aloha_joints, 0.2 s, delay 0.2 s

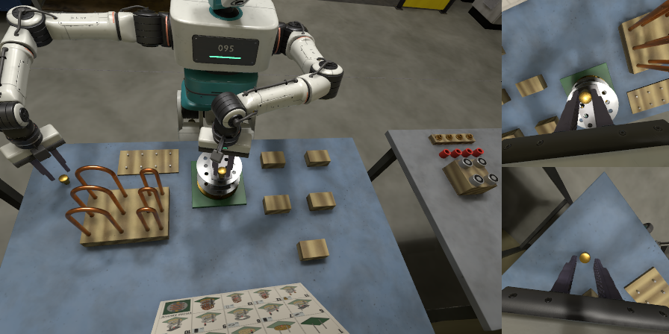R joints 114 81 -121 90 93 -83 -34, 410 -528 70, 0 0 -100, -66 75 0, 37. L joints 104 5 -93 72 104 -93 -123, 488 -19 187, 0 0 -100, -17 -99 0, 25. Torso joints 325. Base. Camera 898 -77 872, -52 18 -84, 11 98 15
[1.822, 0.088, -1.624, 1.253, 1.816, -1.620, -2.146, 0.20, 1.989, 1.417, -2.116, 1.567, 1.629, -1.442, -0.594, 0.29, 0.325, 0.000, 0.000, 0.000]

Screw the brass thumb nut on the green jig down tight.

[1.797, 0.092, -1.592, 1.252, 1.784, -1.639, -2.680, 0.28, 1.987, 1.416, -2.117, 1.567, 1.629, -1.438, -0.593, 0.29, 0.326, 0.000, 0.000, 0.000]
